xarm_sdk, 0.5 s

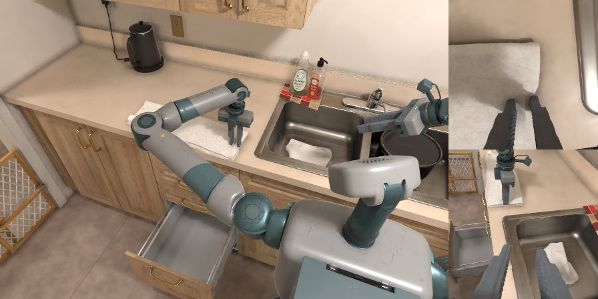R 445 15 1207, 26 72 -64, 94 -34 0, 36. L 501 454 930, 1 0 -100, 0 -100 0, 21. Camera -374 130 1834, 65 28 -71, 38 -93 -2
right.set_servo_cartesian([445.1, 15.4, 1206.8, 179.9, -50.2, 70.3])
right.set_gripper_position(238)
left.set_servo_cartesian([500.9, 453.7, 930.3, -179.8, -0.4, -0.1])
left.set_gripper_position(137)

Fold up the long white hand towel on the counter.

right.set_servo_cartesian([445.4, 15.5, 1206.8, 179.9, -50.2, 70.3])
left.set_servo_cartesian([500.3, 453.4, 927.5, -180.3, -0.2, -0.2])
left.set_gripper_position(28)
